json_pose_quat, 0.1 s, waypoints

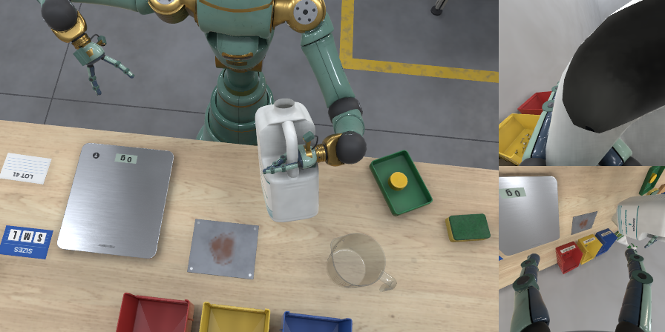R 309 -241 1201, 46 54 -70, -23 84 50, 83, tips 0 -50 96, 0 49 97. L 464 117 1211, 30 -95 1, -89 -29 -36, 0, tips 0 -17 93, 0 -21 104. Camera 790 113 2046, -35 -4 -94, -11 99 0
{"right": {"position": [0.309, -0.241, 1.201], "rotation": [0.261, -0.046, 0.922, 0.282], "gripper": 0.083, "thumb": [0.000, -0.050, 0.096], "index": [0.000, 0.049, 0.097]}, "left": {"position": [0.464, 0.117, 1.211], "rotation": [0.308, 0.482, -0.511, 0.642], "gripper": 0.000, "thumb": [0.000, -0.017, 0.093], "index": [0.000, -0.021, 0.104]}}

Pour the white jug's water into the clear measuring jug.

{"right": {"position": [0.310, -0.241, 1.201], "rotation": [0.257, -0.045, 0.925, 0.277]}, "left": {"position": [0.469, 0.131, 1.223], "rotation": [0.268, 0.490, -0.507, 0.657], "thumb": [0.000, -0.040, 0.069], "index": [0.000, 0.018, 0.092]}}
